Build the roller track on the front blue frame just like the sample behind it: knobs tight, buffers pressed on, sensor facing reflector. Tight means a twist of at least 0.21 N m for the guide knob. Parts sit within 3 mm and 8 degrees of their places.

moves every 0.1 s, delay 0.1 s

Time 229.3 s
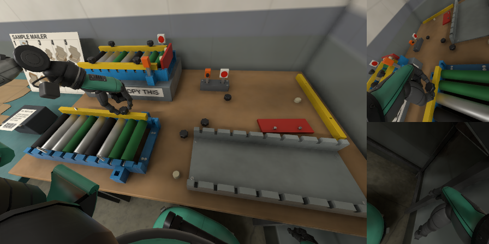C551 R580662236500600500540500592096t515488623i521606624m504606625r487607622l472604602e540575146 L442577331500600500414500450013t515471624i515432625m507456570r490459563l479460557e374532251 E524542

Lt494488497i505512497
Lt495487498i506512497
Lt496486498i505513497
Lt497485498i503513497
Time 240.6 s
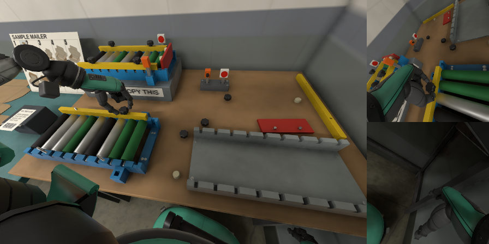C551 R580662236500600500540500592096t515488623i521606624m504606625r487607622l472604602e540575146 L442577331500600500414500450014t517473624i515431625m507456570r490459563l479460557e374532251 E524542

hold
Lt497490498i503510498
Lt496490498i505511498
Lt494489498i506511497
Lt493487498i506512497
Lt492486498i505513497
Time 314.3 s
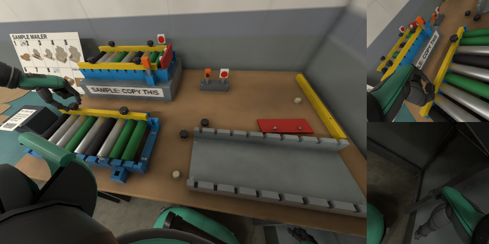C551 R580662236500600500540500592096t515488623i521606624m504606625r487607622l472604602e540575146 L393576339500600500430500429014t516472624i515433625m506455569r490459562l478459555e380561249 E524542

Lt495488497i505512497
Lt495487498i506512497
Lt495486498i506513497
Lt496485498i504514497
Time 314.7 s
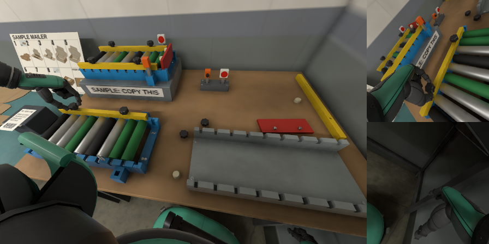C551 R580662236500600500540500592096t515488623i521606624m504606625r487607622l472604602e540575146 L393576339500600500430500429012t509472625i522434625m506455569r490459562l478459555e380561248 E524542

Lt497484498i502514497
Li500513497
Lt496496499i503502499
Lt495500500i504499500
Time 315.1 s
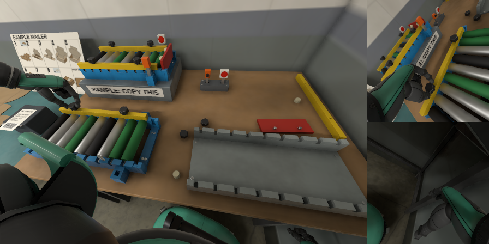C551 R580662236500600500540500592096t515488623i521606624m504606625r487607622l472604602e540575146 L393576339499600500430500429005t501467625i529440625m506455569r490459562l478459555e380561249 E524542

Li503497500
Lt501504500i499495500
Lt510507500i492492500
Lt516508500i485492500
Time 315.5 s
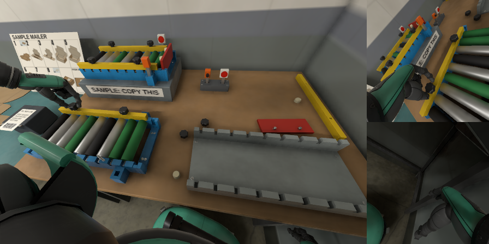C551 R581662236500600500540500592096t515488623i521606624m504606625r487607622l472604602e540575146 L393576339500600500430500429009t499469625i531435625m506455569r490459562l478459555e380561248 E524542

Lt516506499i485495500
Lt510500499i491501500
Lt504493498i497508499
Lt501488498i501512498
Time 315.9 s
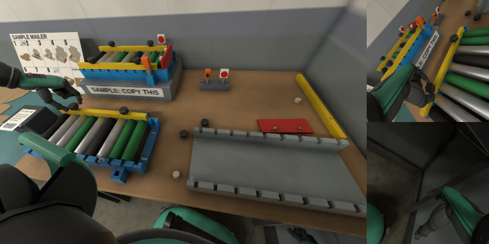C551 R581662236500600500540500592096t515488623i521606624m504606625r487607622l472604602e540575146 L393576339500600500430500429017t516475624i515430625m506455569r490459562l478459555e380561248 E524542

Lt499489498i502512498
Lt498489498
Lt497489498i503511497
Lt496489498i504512497
Lt495488498i505512497
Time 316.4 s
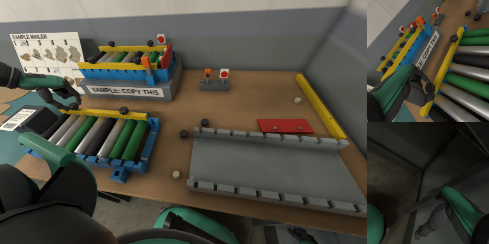C551 R581662236500600500540500592096t515488623i521606624m504606625r487607622l472604602e540575146 L393576339500600500430500429014t515472624i516433625m506455569r490459562l478459555e380561248 E524542

Lt495486498i505513497
Lt496485498i504513497
Lt498485498i503514497
Lt500485498i501513497
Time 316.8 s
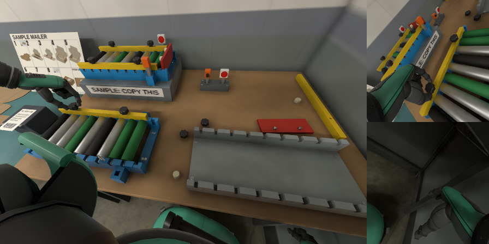C551 R581662236500600500540500592096t515488623i521606624m504606625r487607622l472604602e540575146 L393576339500600500430500429010t506470625i524435625m506455569r490459562l478459555e380561249 E524542

Lt496495499i503504499
Lt496498499i504500499
Lt495500500i504498500
Lt499503500i501496500
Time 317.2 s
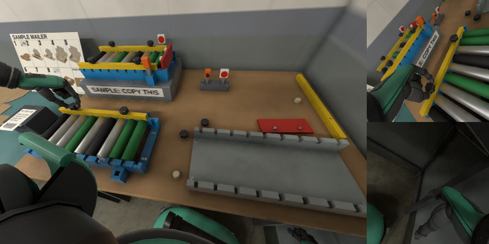C551 R581662236500600500540500592096t515488623i521606624m504606625r487607622l472604602e540575146 L393576339499600500430500429005t499467624i530439625m506455569r490459562l478459555e380561248 E524542

Lt506506500i494493500
Lt514508500i487492500
Lt517507500i484494500
Lt513502499i489499500
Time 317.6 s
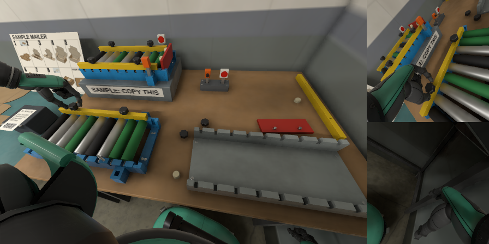C551 R581662236500600500540500592096t515488623i521606624m504606625r487607622l472604602e540575146 L393576339500600500430500429014t504472625i526432625m506455569r490459562l478459555e380561248 E524542

Lt507496499i495505499
Lt502490498i500511498
Lt500488498i501513498
Lt498489498
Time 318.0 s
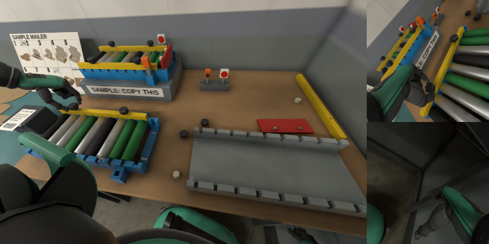C551 R581662236500600500540500592096t515488623i521606624m504606625r487607622l472604602e540575146 L393576339500600500430500429014t516473624i515432625m506455569r490459562l478459555e380561248 E524542

Lt497489498i502511498
Lt496489498i504511497
Lt495488498i505512497
Lt495487498i506512497
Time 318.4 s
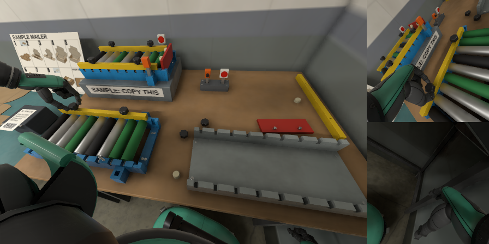C551 R580662236500600500540500592096t515488623i521606624m504606625r487607622l472604602e540575146 L393576339500600500430500429013t513472625i517433625m506455569r490459562l478459555e380561248 E524542

Lt495485498i505513497
Lt496485498i504514497
Lt498484498i502514497
hold
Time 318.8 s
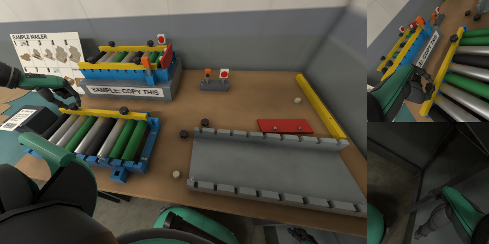C551 R581662236500600500540500592096t515488623i521606624m504606625r487607622l472604602e540575146 L393576339499600500430500429008t503469625i526437625m506455569r490459562l478459555e380561249 E524542

Lt497497499i504501499
Lt496500499i505498499
Lt497502500i503497500
Lt502505500i497494500
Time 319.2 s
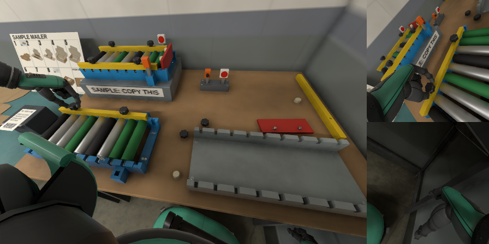C551 R581662236500600500540500592096t515488623i521606624m504606625r487607622l472604602e540575146 L393576339499600500430500429006t498467624i532438624m506455569r490459562l478459555e380561248 E524542

Lt511508500i490492500
Lt517508500i484493500
Lt515504499i486496500
Lt509498499i492502500
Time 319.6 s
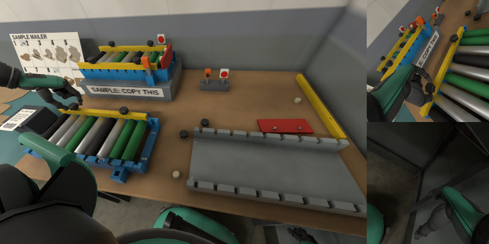C551 R581662236500600500540500592096t515488623i521606624m504606625r487607622l472604602e540575146 L393576339500600500430500429018t511475625i519430625m506455569r490459562l478459555e380561248 E524542

Lt504491499i499509499
Lt501488498i501513498
Lt498489498i502512498
hold
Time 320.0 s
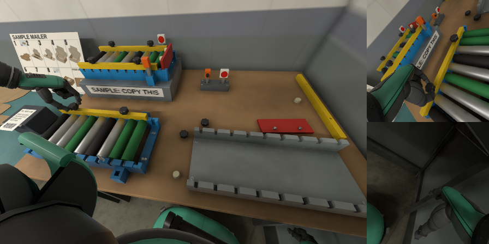C551 R581662236500600500540500592096t515488623i521606624m504606625r487607622l472604602e540575146 L393576339500600500430500429014t516472624i515433625m506455569r490459562l478459555e380561248 E524542

Lt497489497i503511497
Lt496488498i504511497
Lt495487498i506512497
Lt495486498i506513497
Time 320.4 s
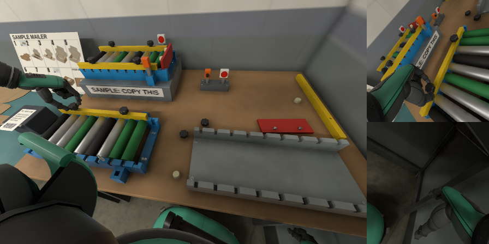C551 R581662236500600500540500592096t515488623i521606624m504606625r487607622l472604602e540575146 L393576339500600500430500429013t512472624i518433625m506455569r490459562l478459555e380561248 E524542

Lt496485498i505513497
Lt498484498i502514497
Lt500485498i500513497
Lt497496500i503502500
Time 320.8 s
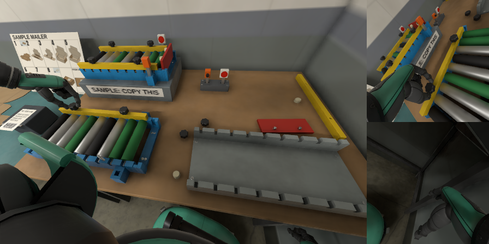C551 R581662236500600500540500592096t515488623i521606624m504606625r487607622l472604602e540575146 L393576339499600500430500429006t502468625i528438625m506455569r490459562l478459555e380561249 E524542

Lt496500500i504499500
Lt496501500i504498500
Lt500503499i500495499
Lt508507500i493492500
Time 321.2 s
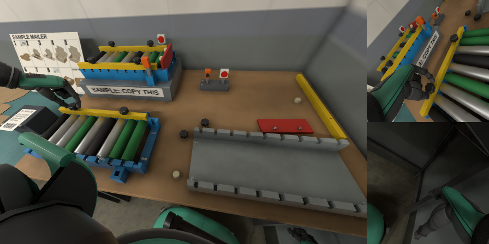C551 R581662236500600500540500592096t515488623i521606624m504606625r487607622l472604602e540575146 L393576339500600500430500429007t497468625i533438625m506455569r490459562l478459555e380561248 E524542

Lt515508500i486492500
Lt517507499i484494500
Lt512501499i490500500
Lt505494499i496506499
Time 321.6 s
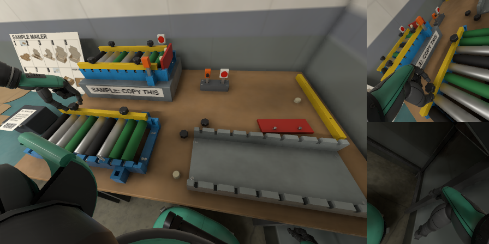C551 R581662236500600500540500592096t515488623i521606624m504606625r487607622l472604602e540575146 L393576339500600500430500429019t514476624i517429625m506455569r490459562l478459555e380561248 E524542

Lt501489498i500512498
Lt500488498i501512498
Lt498489498i502511498
Lt497489498
Lt496489497i504511497
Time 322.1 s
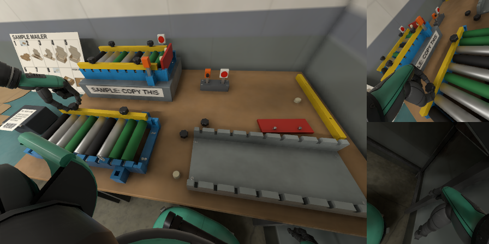C551 R581662236500600500540500592096t515488623i521606624m504606625r487607622l472604602e540575146 L393576339500600500430500429014t516472624i515433625m506455569r490459562l478459555e380561248 E524542

Lt495488497i505512497
Lt494487498i506513497
Lt495485498i505513497
Lt497484498i504514497
